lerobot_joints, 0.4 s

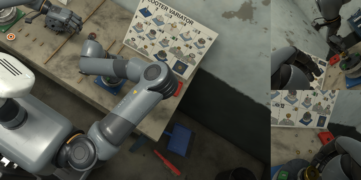R joints 112 41 -114 124 78 -82 153, 493 -60 134, 0 -1 -100, 65 -76 1, 29, tips 17 23 124, 25 69 125, 6 67 124, -14 42 57. L joints 23 82 -25 111 145 -46 -70, 519 190 186, 16 -51 -84, -25 81 -54, 31, tips 17 -23 123, 26 -70 124, 6 -71 125, -15 -71 121. Torso joints 661. Base. Camera 23 -277 1106, 41 7 -91, 52 -84 17
{"right_j1.pos": 112.3, "right_j2.pos": 40.7, "right_j3.pos": -113.9, "right_j4.pos": 123.7, "right_j5.pos": 77.8, "right_j6.pos": -82.5, "right_j7.pos": 152.9, "right_grip.pos": 30, "right_thumb_x.pos": 17.1, "right_thumb_y.pos": 22.6, "right_thumb_z.pos": 123.8, "right_index_x.pos": 25.5, "right_index_y.pos": 68.8, "right_index_z.pos": 125.1, "right_middle_x.pos": 5.6, "right_middle_y.pos": 67.2, "right_middle_z.pos": 124.5, "right_ring_x.pos": -13.5, "right_ring_y.pos": 42.4, "right_ring_z.pos": 56.6, "left_j1.pos": 23.5, "left_j2.pos": 82.5, "left_j3.pos": -25.4, "left_j4.pos": 110.9, "left_j5.pos": 145.2, "left_j6.pos": -45.5, "left_j7.pos": -69.8, "left_grip.pos": 32, "left_thumb_x.pos": 16.8, "left_thumb_y.pos": -22.8, "left_thumb_z.pos": 123.5, "left_index_x.pos": 25.7, "left_index_y.pos": -70.4, "left_index_z.pos": 124.4, "left_middle_x.pos": 5.6, "left_middle_y.pos": -70.6, "left_middle_z.pos": 124.8, "left_ring_x.pos": -14.7, "left_ring_y.pos": -71.1, "left_ring_z.pos": 121.1, "t1.pos": 660.7, "forward.pos": 0.0, "left.pos": 0.0, "turn_left.pos": 0.0}

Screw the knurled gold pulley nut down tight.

{"right_j1.pos": 112.2, "right_j2.pos": 40.7, "right_j3.pos": -113.9, "right_j4.pos": 123.7, "right_j5.pos": 77.5, "right_j6.pos": -82.3, "right_j7.pos": 152.9, "right_grip.pos": 46, "right_thumb_x.pos": 17.1, "right_thumb_y.pos": 16.8, "right_thumb_z.pos": 123.9, "right_index_x.pos": 26.6, "right_index_y.pos": 77.4, "right_index_z.pos": 125.2, "right_middle_x.pos": 5.6, "right_middle_y.pos": 77.1, "right_middle_z.pos": 124.5, "right_ring_x.pos": -13.5, "right_ring_y.pos": 40.2, "right_ring_z.pos": 62.9, "left_j1.pos": 23.5, "left_j2.pos": 82.5, "left_j3.pos": -25.4, "left_j4.pos": 111.0, "left_j5.pos": 145.2, "left_j6.pos": -45.5, "left_j7.pos": -69.8, "left_grip.pos": 32, "left_thumb_x.pos": 16.7, "left_thumb_y.pos": -22.8, "left_thumb_z.pos": 123.5, "left_index_x.pos": 25.8, "left_index_y.pos": -69.8, "left_index_z.pos": 124.3, "left_middle_x.pos": 5.6, "left_middle_y.pos": -70.4, "left_middle_z.pos": 124.8, "left_ring_x.pos": -15.1, "left_ring_y.pos": -71.0, "left_ring_z.pos": 121.1, "t1.pos": 660.7, "forward.pos": 0.0, "left.pos": 0.0, "turn_left.pos": 0.0}
